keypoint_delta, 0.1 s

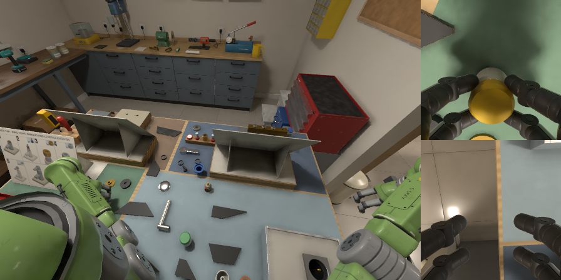R 586 588 210, 0 100 0, -98 0 19, 44, tips 18 -30 146, 18 30 147, -18 30 147, -18 -30 147. L -498 712 287, 0 100 0, -94 0 -35, 23, tips 19 20 146, 18 -19 146, -18 -18 145, -18 19 145. Base. Head 11 47. Camera 759, 0 73 68, 100 0 0

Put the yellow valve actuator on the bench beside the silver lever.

R500500500504500499496500500i500500500m500500500r500500500 L502464502514500506485500495t500485494i500522491m500521492r500478491 B500500500
